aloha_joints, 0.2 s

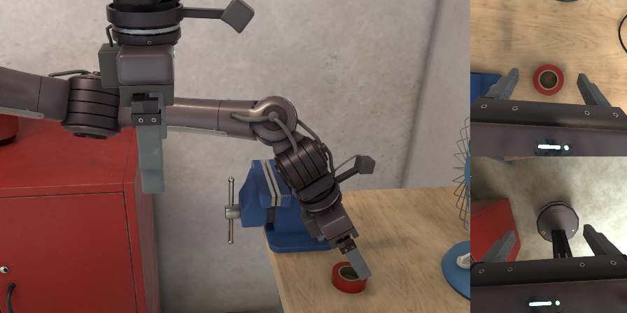R joints 136 -4 -106 78 -82 48 169, 437 77 363, 0 0 -100, 0 -100 0, 110. L joints 63 26 -54 48 -53 -34 -97, 749 251 66, 51 0 -86, 0 -100 1, 94. Torso joints 805. Camera 469 -382 596, 10 88 -47, 99 -11 1
[1.106, 0.462, -0.950, 0.836, -0.923, -0.598, -1.691, 0.86, 2.366, -0.072, -1.843, 1.368, -1.436, 0.837, 2.956, 1.00, 0.805]

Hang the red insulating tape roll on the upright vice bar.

[1.103, 0.455, -0.955, 0.819, -0.909, -0.589, -1.701, 0.78, 2.365, -0.072, -1.844, 1.367, -1.436, 0.838, 2.955, 1.00, 0.805]
